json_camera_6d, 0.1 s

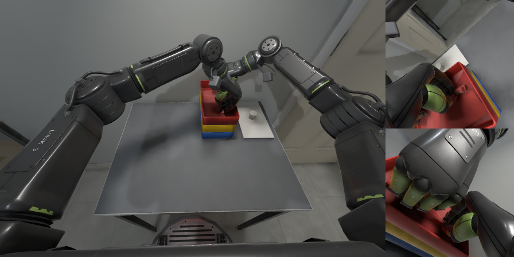R 109 -157 610, -21 48 85, -98 -11 -18, 0, tips 16 35 123, 21 48 125, 4 45 124, -12 47 122, -28 49 110. L 113 -74 543, -14 58 80, -99 -7 -12, 0, tips 16 -39 122, 20 -53 124, 4 -46 125, -13 -47 122, -28 -49 109. Base. Camera 492, 0 -63 -77
{"right": {"position": [0.109, -0.157, 0.610], "rotation": [-0.008, 0.869, -0.494, -0.978, -0.110, -0.178], "gripper": 0.000, "thumb": [0.016, 0.035, 0.123], "index": [0.021, 0.048, 0.125], "middle": [0.004, 0.045, 0.124], "ring": [-0.012, 0.047, 0.122], "little": [-0.028, 0.049, 0.110]}, "left": {"position": [0.113, -0.074, 0.543], "rotation": [0.016, 0.813, -0.583, -0.990, -0.068, -0.122], "gripper": 0.000, "thumb": [0.016, -0.039, 0.122], "index": [0.020, -0.053, 0.124], "middle": [0.004, -0.046, 0.125], "ring": [-0.013, -0.047, 0.122], "little": [-0.028, -0.049, 0.109]}, "base": [0.000, 0.000, 0.000]}

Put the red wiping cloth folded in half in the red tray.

{"right": {"position": [0.109, -0.157, 0.610], "rotation": [-0.008, 0.869, -0.494, -0.978, -0.111, -0.179], "gripper": 0.000, "thumb": [0.016, 0.038, 0.122], "index": [0.021, 0.053, 0.125], "middle": [0.004, 0.054, 0.125], "ring": [-0.013, 0.058, 0.123], "little": [-0.029, 0.058, 0.110]}, "left": {"position": [0.113, -0.074, 0.543], "rotation": [0.017, 0.813, -0.583, -0.990, -0.068, -0.123], "gripper": 0.000, "thumb": [0.016, -0.038, 0.122], "index": [0.021, -0.057, 0.124], "middle": [0.004, -0.052, 0.124], "ring": [-0.013, -0.058, 0.123], "little": [-0.029, -0.057, 0.110]}, "base": [0.000, 0.000, 0.000]}
